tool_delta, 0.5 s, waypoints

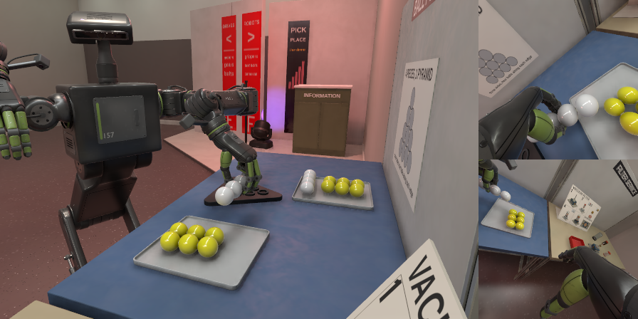R -455 149 630, 0 100 0, 67 0 -74, 96, tips 15 -12 123, 21 106 124, 4 106 125, -13 107 122, -28 104 102. L -2 275 721, 0 100 -2, -93 0 37, 19, tips 14 -31 123, 23 -63 124, 6 -67 125, -10 -43 56, -22 -42 51. Base. Camera 377, 0 27 96, 100 0 0

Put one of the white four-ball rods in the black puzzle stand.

R500500499500500500500 L335588496499502492485t501483494i500507498m499509497r500500500l501500500
